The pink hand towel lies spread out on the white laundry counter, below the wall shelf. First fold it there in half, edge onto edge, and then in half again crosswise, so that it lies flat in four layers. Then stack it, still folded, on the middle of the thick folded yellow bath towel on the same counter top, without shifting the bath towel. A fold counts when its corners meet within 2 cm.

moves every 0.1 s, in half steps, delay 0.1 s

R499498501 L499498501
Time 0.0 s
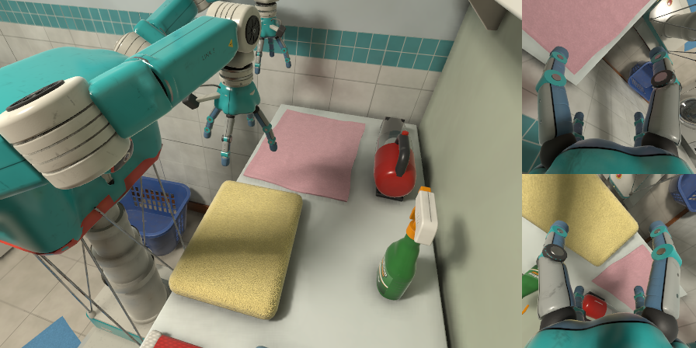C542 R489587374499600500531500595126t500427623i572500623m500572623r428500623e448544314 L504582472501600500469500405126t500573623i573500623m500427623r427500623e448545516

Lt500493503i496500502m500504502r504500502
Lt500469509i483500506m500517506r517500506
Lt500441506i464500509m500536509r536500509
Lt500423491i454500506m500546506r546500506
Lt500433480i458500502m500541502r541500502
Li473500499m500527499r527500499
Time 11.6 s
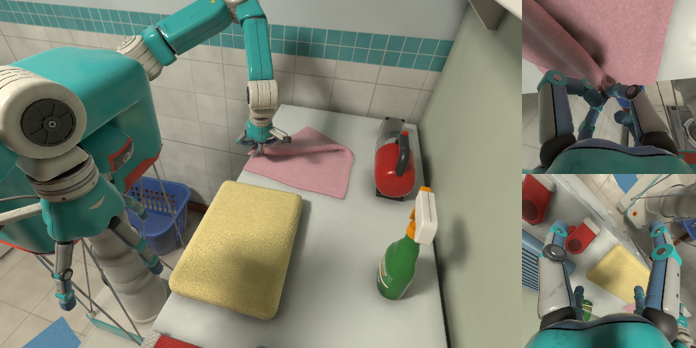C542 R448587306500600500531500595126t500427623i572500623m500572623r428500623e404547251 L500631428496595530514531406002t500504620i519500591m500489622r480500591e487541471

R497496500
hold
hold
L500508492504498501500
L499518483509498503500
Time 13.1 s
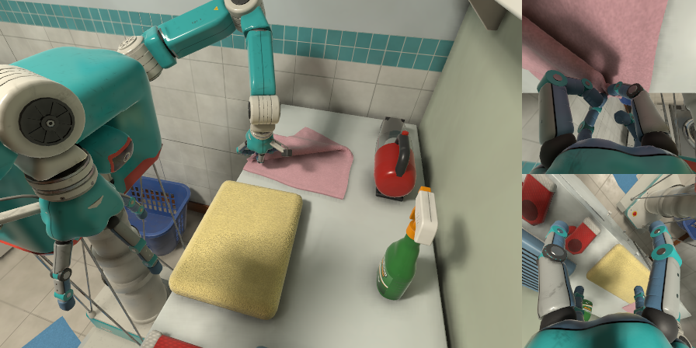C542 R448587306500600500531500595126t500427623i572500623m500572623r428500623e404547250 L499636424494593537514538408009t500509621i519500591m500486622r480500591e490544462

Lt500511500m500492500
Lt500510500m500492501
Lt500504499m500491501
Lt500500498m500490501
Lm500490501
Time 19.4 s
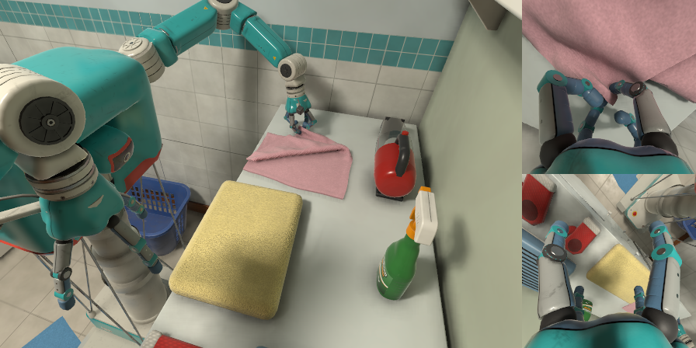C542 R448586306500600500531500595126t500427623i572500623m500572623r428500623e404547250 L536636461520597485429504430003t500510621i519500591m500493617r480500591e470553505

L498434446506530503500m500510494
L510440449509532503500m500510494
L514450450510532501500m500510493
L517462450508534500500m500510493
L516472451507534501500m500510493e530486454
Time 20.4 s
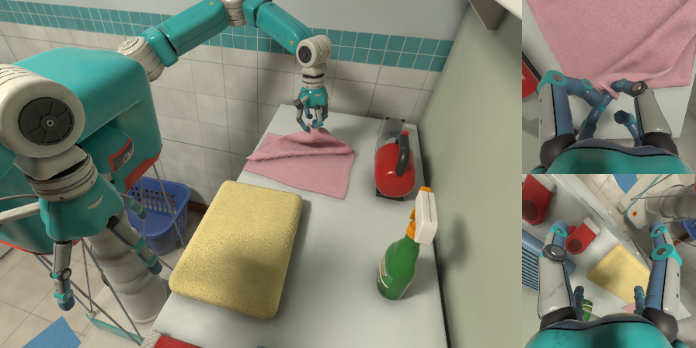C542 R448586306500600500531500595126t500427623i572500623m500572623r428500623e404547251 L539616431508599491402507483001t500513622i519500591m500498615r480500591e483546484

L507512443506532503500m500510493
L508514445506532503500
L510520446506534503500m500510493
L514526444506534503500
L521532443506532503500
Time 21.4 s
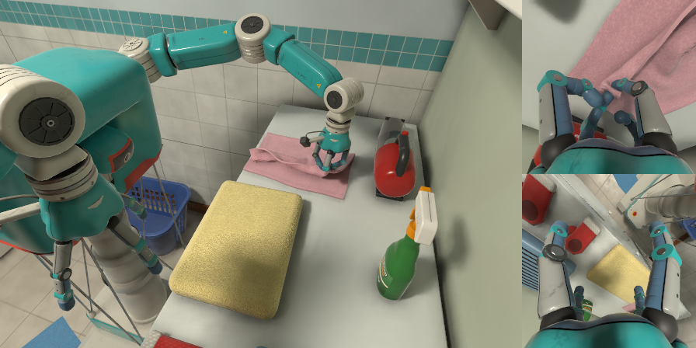C542 R448586306500600500531500595126t500427623i572500623m500572623r428500623e404547251 L548631402499600500409499541000t500514623i519500591m500500615r480500591e496561451

L499498501
hold
hold
hold
hold
L513502493501500499500
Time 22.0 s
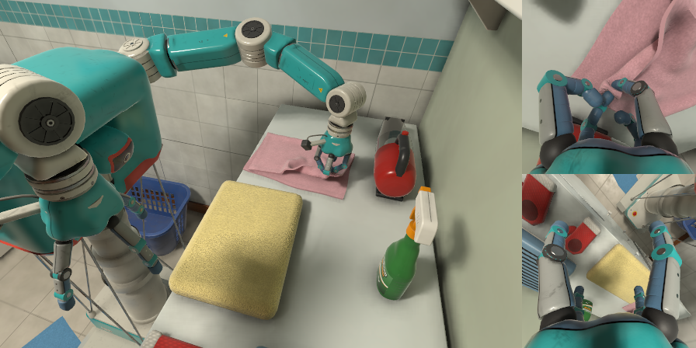C542 R448586306500600500531500595126t500427623i572500623m500572623r428500623e404547251 L549632402499600500409499542000t500514623i519500591m500501615r480500591e496562449

L525510488
L518508490501500499500
hold
L499496501
hold
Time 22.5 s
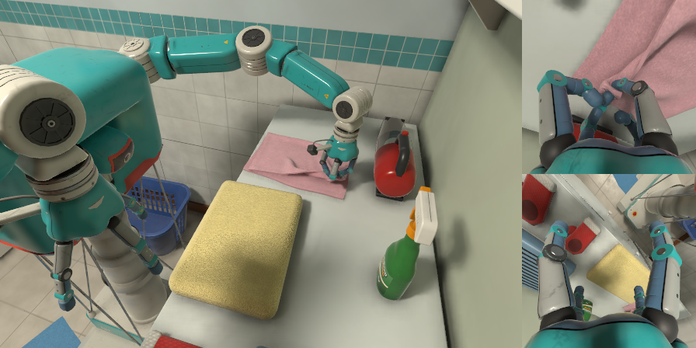C542 R448586306500600500531500595126t500427623i572500623m500572623r428500623e404547251 L552633400500600501409500542000t500514623i519500591m500501615r480500591e497565444

hold
hold
hold
L500496500
hold
hold
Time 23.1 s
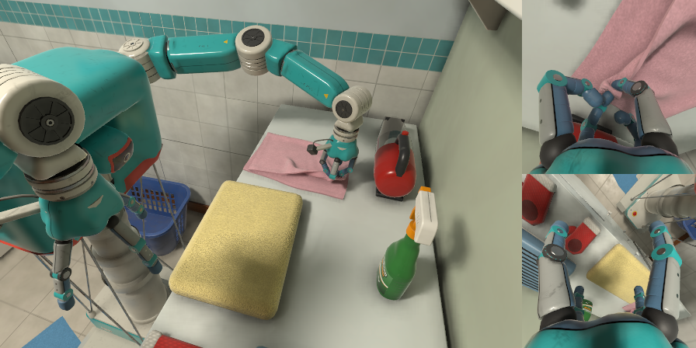C542 R448586306500600500531500595126t500427623i572500623m500572623r428500623e404547251 L553633400500600501409500542000t500514623i519500591m500501615r480500591e497565444

hold
Lt500511500m500488507
Lm500491504
Lt500511500m500491504
Lt500508499m500491502
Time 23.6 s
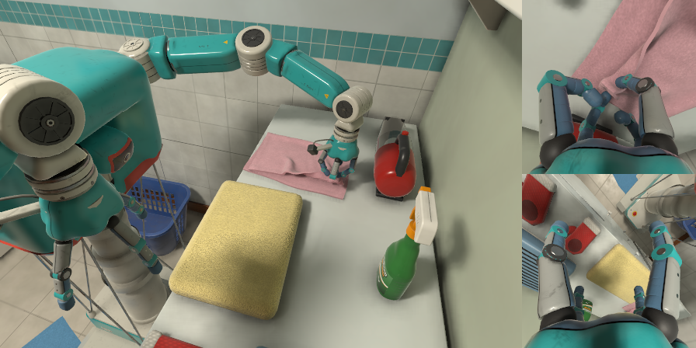C542 R448586306500600500531500595126t500427623i572500623m500572623r428500623e404547251 L553633400500600501409500542016t500523623i519500591m500494618r480500591e497566444

Lt500504498m500491503
Lt500501498m500490503
Lt500499498m500490503
Lm500490502
Lm500490502
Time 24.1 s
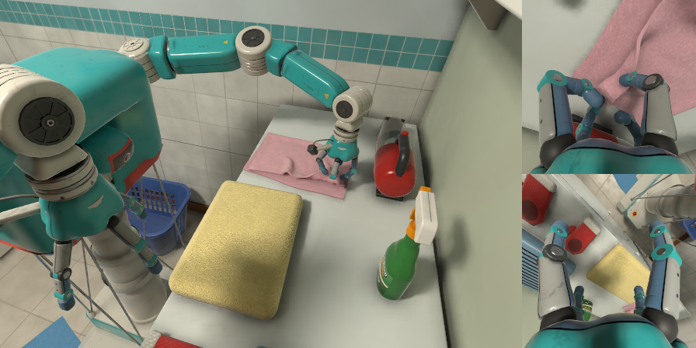C542 R448586306500600500531500595126t500427623i572500623m500572623r428500623e404547251 L553633400500600501409500542032t500527621i519500591m500481622r480500591e497566444

Lm500492501
hold
hold
hold
L508476518499500499500
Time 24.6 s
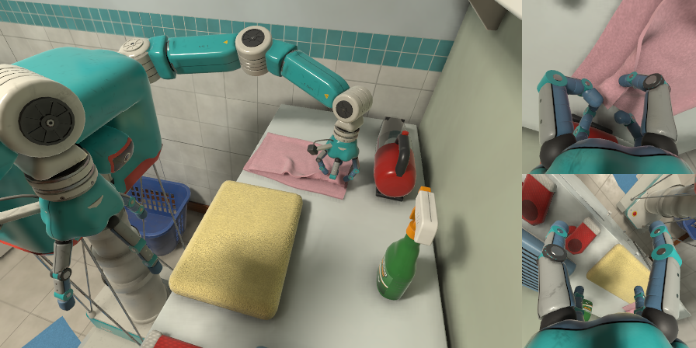C542 R448586306500600500531500595126t500427623i572500623m500572623r428500623e404547251 L553633400500600501409500542041t500527620i519500591m500472623r480500591e497566444

L515458536497500494500
L520464538494496483500e496464548
L519480532489494473500
L519492526486494468500
L516498521489494473500
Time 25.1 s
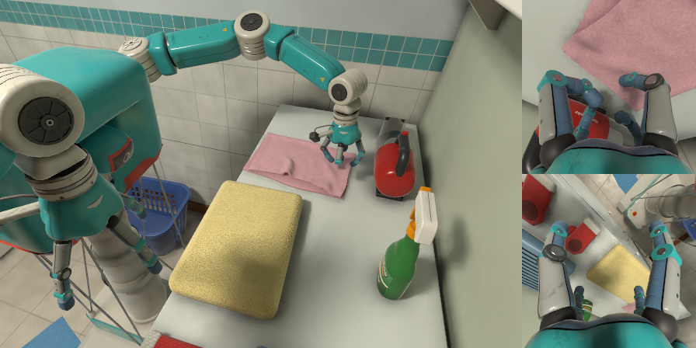C542 R448586306500600500531500595126t500427623i572500623m500572623r428500623e404547251 L558627407515599495409516539041t500527620i519500591m500472623r480500591e496559454

L507498510
L501496501
hold
hold
L503500506497498492500
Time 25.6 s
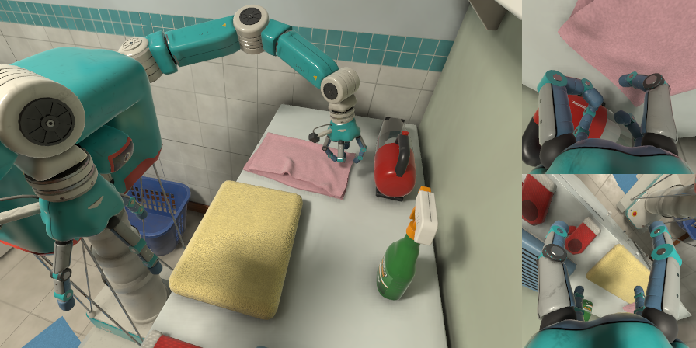C542 R448586306500600500531500595126t500427623i572500623m500572623r428500623e404547250 L560627409524597492410525537041t500527620i519500591m500472623r480500591e495557460

L506502508492496482500
L506502511492496479500
L506506508494496480500
L495524490494498486500
L483538468
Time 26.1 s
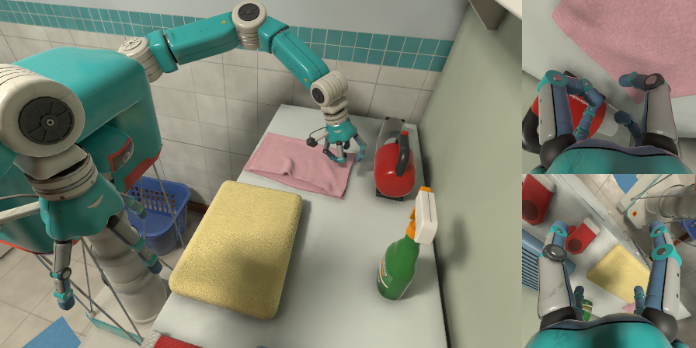C542 R448586306500600500531500595126t500427623i572500623m500572623r428500623e404547251 L562629411539591488414541532041t500527620i519500591m500472623r480500591e493556466

L471526446499500499500
L465504429
L462494423
L462492426
L465478435502498504500e499484452
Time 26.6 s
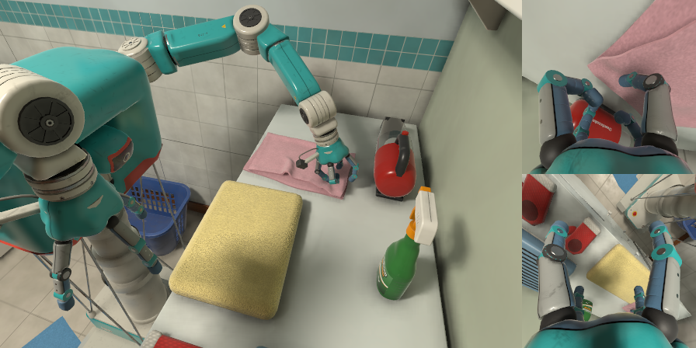C542 R448586306500600500531500595126t500427623i572500623m500572623r428500623e404547250 L554634394540591487415542532041t500527620i519500591m500472623r480500591e495557457

L465460450503496508500e495474462
L460446484505494518500
L454440517505492527500
L452440537507490528500
L449446545506492525500
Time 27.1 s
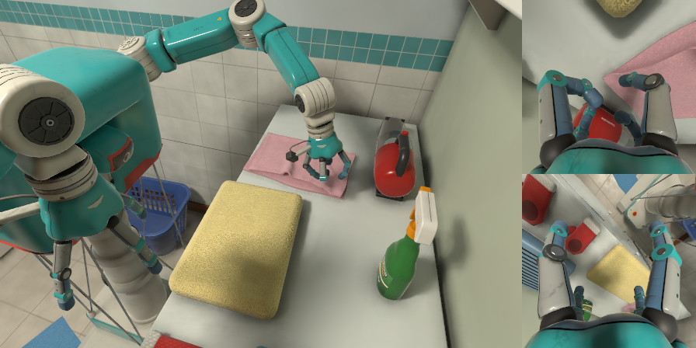C542 R448586306500600500531500595126t500427623i572500623m500572623r428500623e404547250 L543622388526596492408527528041t500527620i519500591m500472623r480500591e494550452

L443454548505490521500
L442460550503488517500
L438466549503488514500
L435472549503488511500e476470549
L432478549503488511500e475474547
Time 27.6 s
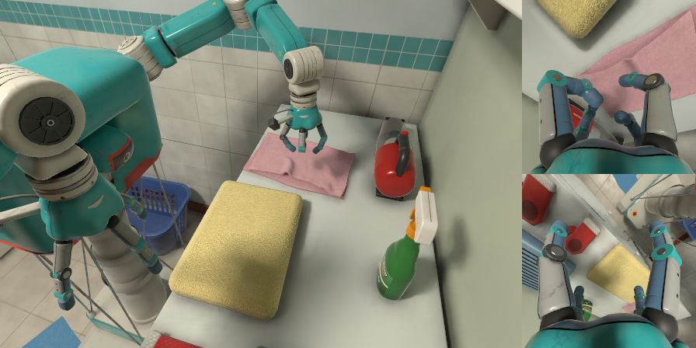C542 R448586306500600500531500595126t500427623i572500623m500572623r428500623e404547250 L527611401510599497402510519041t500527620i519500591m500472623r480500591e489542464

L433482544502488513500e476482546
L440486540502490513500
L453490533505492510500
L472492518503494506500
hold
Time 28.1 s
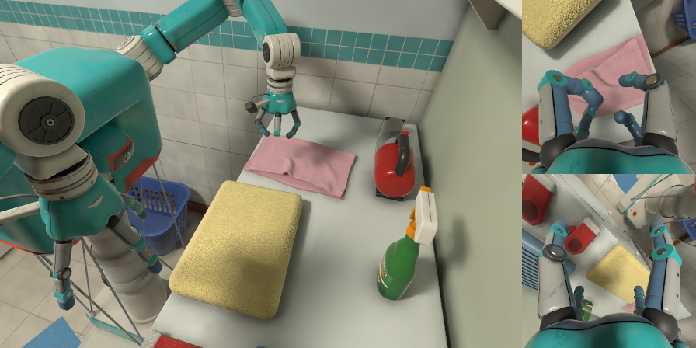C542 R448586306500600500531500595126t500427623i572500623m500572623r428500623e404547250 L512608412501600500400501510041t500527620i519500591m500472623r480500591e483537476

hold
hold
Lt500508501m500491500
L497498500t500528504m500486502
Lt500529503m500486502
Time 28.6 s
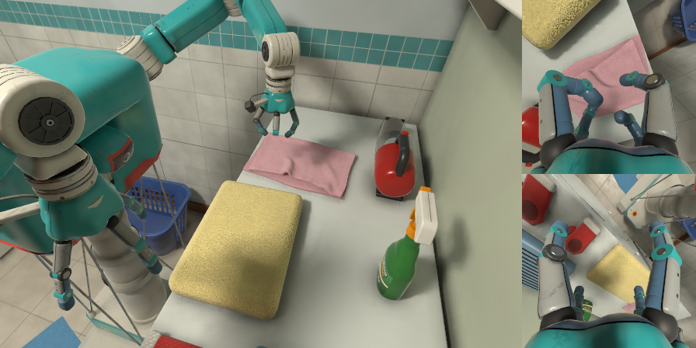C542 R448586306500600500531500595126t500427623i572500623m500572623r428500623e404547251 L511608412500600500400500509049t500531621i519500591m500469623r480500591e483537477

Lt500525501m500486501
Lm500485500
Lm500485499
Lm500486498
Lm500490498
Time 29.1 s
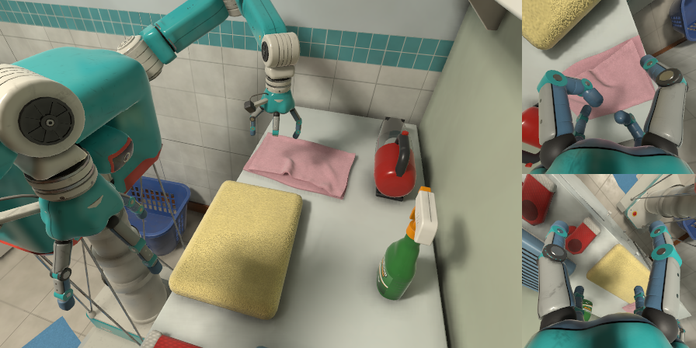C542 R448586306500600500531500595126t500427623i572500623m500572623r428500623e404547251 L511608412500600500400500509100t500561623i519500591m500447625r480500591e483537477

hold
Lt500501500
hold
hold
L504524501500508500500
L510550501500514500500
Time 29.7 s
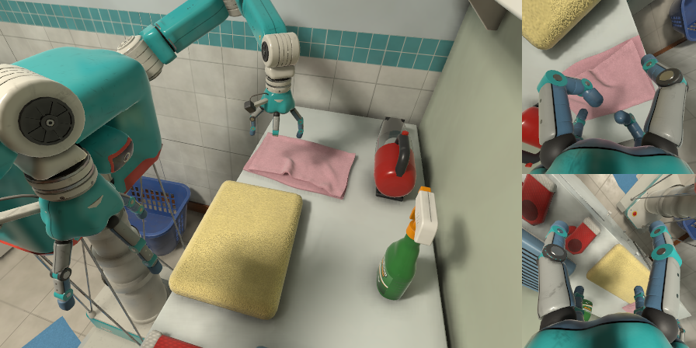C542 R448586306500600500531500595126t500427623i572500623m500572623r428500623e404547250 L511608412500600500400500510109t500562623i519500591m500439623r480500591e483537477

L516566501499518499500
L516570501499518499500
L513566501500518500500e518528487
L511558500499516499500
L508546500499512499500
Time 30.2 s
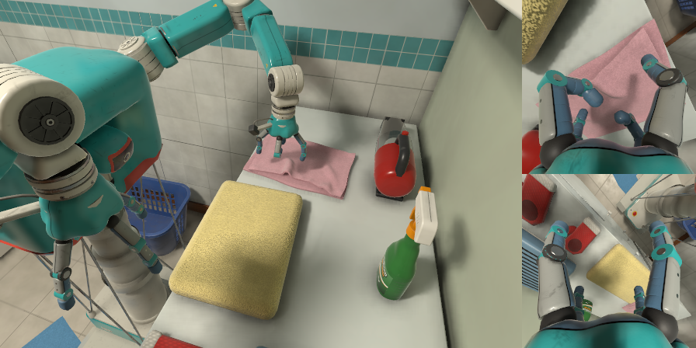C542 R448586306500600500531500595126t500427623i572500623m500572623r428500623e404547251 L516627412500600500404500526109t500562623i519500591m500439623r480500591e488545474

L506536503500510500500
L504518501
hold
hold
L497496500
L497498500
